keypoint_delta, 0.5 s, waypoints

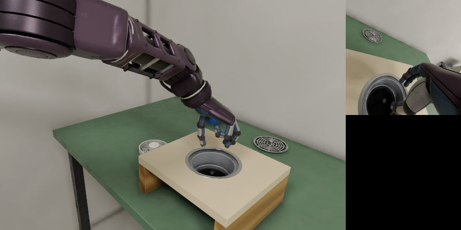R 104 285 512, 0 100 0, 100 0 8, 40, tips 13 13 104, 20 65 105, 5 66 105, -8 34 55, -18 32 49. Base. Camera 437, 1 40 92, 100 -3 0

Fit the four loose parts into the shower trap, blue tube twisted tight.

R499500500500500500500500500t500500499i500501500m500500500r500501499l500501501 B505495516
